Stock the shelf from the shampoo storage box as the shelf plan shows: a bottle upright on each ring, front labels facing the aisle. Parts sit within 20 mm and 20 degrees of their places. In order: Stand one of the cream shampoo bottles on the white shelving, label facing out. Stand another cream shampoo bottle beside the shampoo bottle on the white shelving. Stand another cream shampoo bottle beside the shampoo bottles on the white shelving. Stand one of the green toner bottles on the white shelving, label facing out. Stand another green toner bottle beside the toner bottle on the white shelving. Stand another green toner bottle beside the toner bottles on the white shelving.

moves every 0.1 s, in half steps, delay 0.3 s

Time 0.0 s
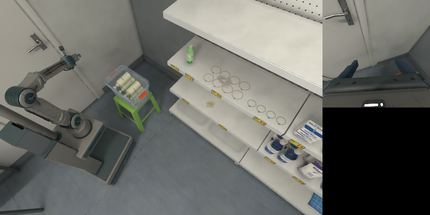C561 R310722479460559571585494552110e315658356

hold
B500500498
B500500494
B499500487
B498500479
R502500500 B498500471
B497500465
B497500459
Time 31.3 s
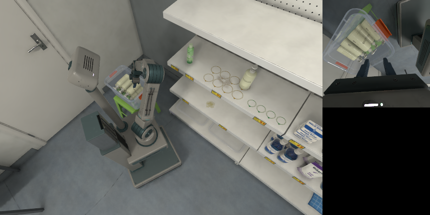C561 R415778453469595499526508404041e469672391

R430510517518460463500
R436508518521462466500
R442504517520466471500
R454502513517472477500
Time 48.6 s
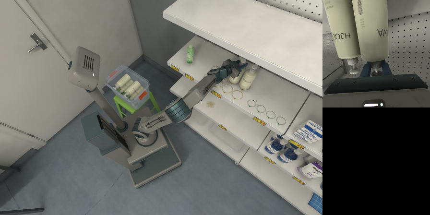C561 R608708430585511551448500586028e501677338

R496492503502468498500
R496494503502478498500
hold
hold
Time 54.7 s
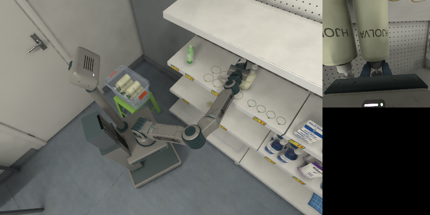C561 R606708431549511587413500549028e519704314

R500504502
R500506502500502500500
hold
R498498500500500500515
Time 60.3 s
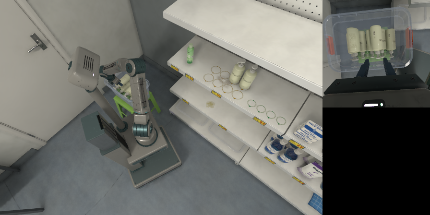C561 R386784461518596521576500435041e444684414

R509606505477500520500
R511614504475500522500
R509610503477500522500e543592558
R507588503480500517500e537582545
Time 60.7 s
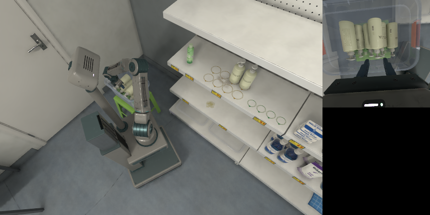C561 R387797461510599511576499435041e447691420

R504562501486500512500e527562530
R502532502
hold
R500500500
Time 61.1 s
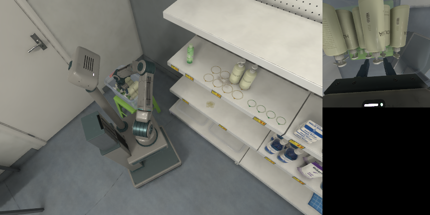C561 R388818462497600496576499435041e455708431

hold
R500502500
R500518498
R497536496
R497546496
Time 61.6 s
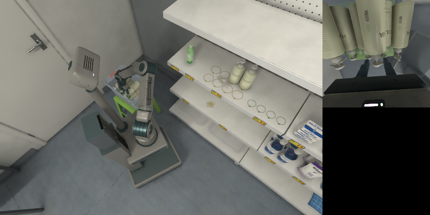C561 R388820462496600494576500435041e456712433

R497542496
R500536498
R500532498
R498530498
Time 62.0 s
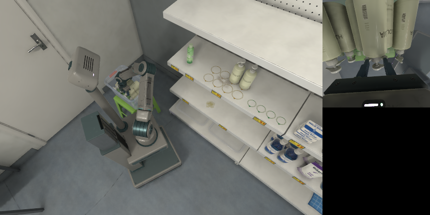C561 R388826462496600494576500435041e454715435

R498526498
R500516498
hold
R500500500
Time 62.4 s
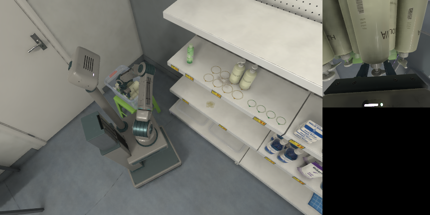C561 R388834462496600494576500435041e453719437

R500500500500500502460
hold
hold
hold
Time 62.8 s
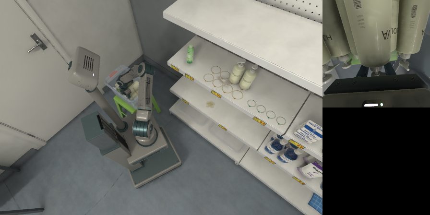C561 R388836461496600495576500435041e452721437

R500496500
R500476502
R501452504
R501436504500500500500
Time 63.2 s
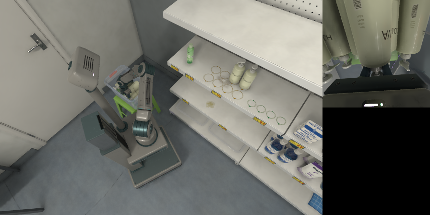C561 R388836461495600495576500435028e452721437

R501430504498498500500
R501412506496498503500e526466482
R499398508495500505500
R499388508491500507500
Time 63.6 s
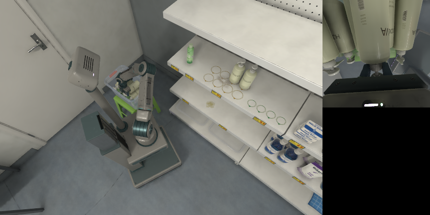C561 R388827462494600493576500435028e455717435

R499384508487498510500
R499378508484498513500
R497376507482500515500
R497378505478500518500e529496489
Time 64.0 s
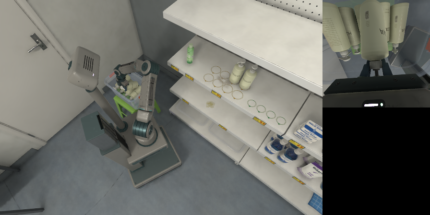C561 R388806463489599487576500435028e461710431

R497382505477500520500
R499404504478500518500
R496428503484500513500
R498462500
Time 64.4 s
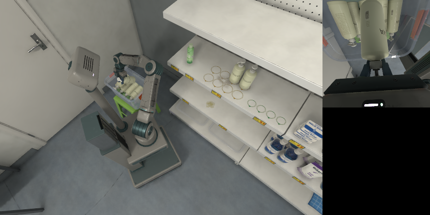C561 R387781464477594473576500435028e467706428

R500484502498500502500
hold
hold
hold
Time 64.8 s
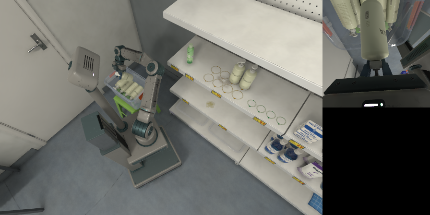C561 R387769465470588464576500435028e469707427

R525488502494506503500
R553474504485514506500
R584460507478522512500
R600452507472528516500
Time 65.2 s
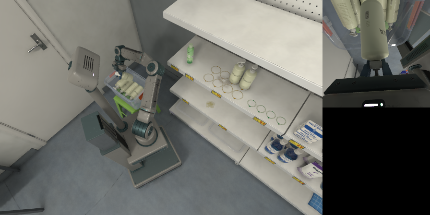C561 R387769465469588464576500435028e470707428

R612446507473534520500
R616440506473538522500
R616438502477542524500e603512433
R616438502481544523500
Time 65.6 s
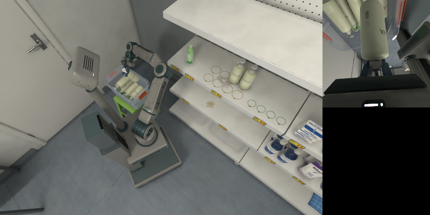C561 R404761466453577456564495424028e482709423

R617438498487546522500
R613436495491550522500
R612436491495552519500
R611436487498554514500
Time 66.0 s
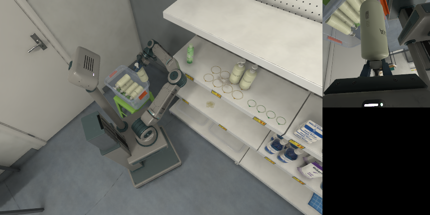C561 R428749466429560464540492409028e503711410

R607436483502556512500
R606440481504558510500
R604442480505556505500
R602442478505556503500
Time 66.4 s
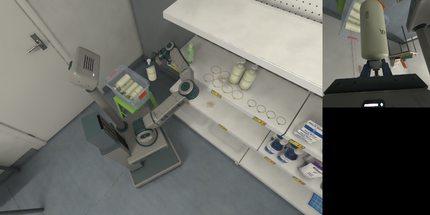C561 R451736464413549493504493400028e519708386

R600444476505558503500
R602448476504558501500
R601450474504558499500
R599452472502558500500
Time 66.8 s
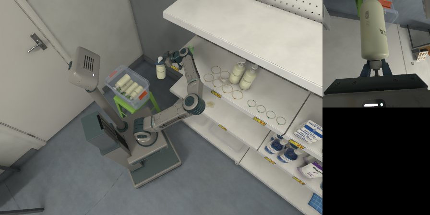C561 R475723459418545535459496409028e522698351

R597456471500558500500
R594460469500556498500
R594462467498558498500
R596464467496558499500
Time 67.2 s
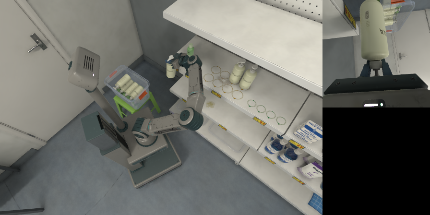C561 R493715454436544563429497429028e516692333

R602468468496558499500
R613472472496558499500
R626476476496558499500
R637478483496556499500
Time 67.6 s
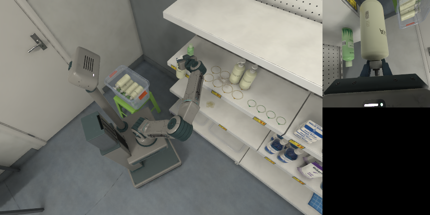C561 R512707447466546582407497463028e501683318

R644484488498552498500
R647488493498550498500
R648492499498546498500
R642492504498544498500
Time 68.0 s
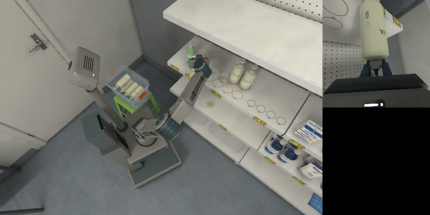C561 R538703442501549587400497503028e489674317

R632500504498542498500
R616506504498540498500
R596520507498540498500
R578530510498538498500
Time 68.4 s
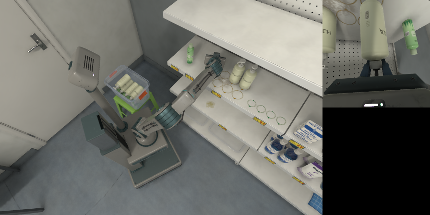C561 R568702441528550582406498534028e489671329

R556532511500532498500
R542524510500522500500
R532518511500512500500
R528512512
